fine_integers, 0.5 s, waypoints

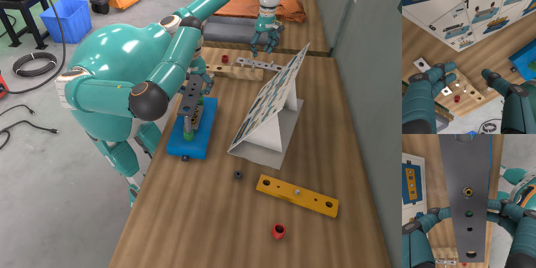R 310 51 172, 0 -1 -100, -91 -41 1, 48, tips 0 -33 131, 12 32 131, -12 32 131. L 408 380 214, 0 0 -100, -36 -93 0, 45, tips 0 31 145, 12 -30 146, -12 -31 146. Base. Camera 801 -593 784, -41 57 -71, 82 57 -1
30978,5075,17183,26275,-17000,115,4750,0,-3261,13075,1151,3203,13118,-1151,3196,13084,40774,38019,21359,-30878,5745,-13,4507,0,3149,14516,1152,-3046,14608,-1152,-3091,14616,0,0,0

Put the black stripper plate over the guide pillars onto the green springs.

31171,5050,15273,26113,-16876,793,3263,0,-1090,12086,1151,1458,12509,-1152,1402,12381,40730,38036,21331,-30940,5838,-4,4492,0,3132,14511,1152,-3004,14601,-1152,-3091,14612,-1,-6,2
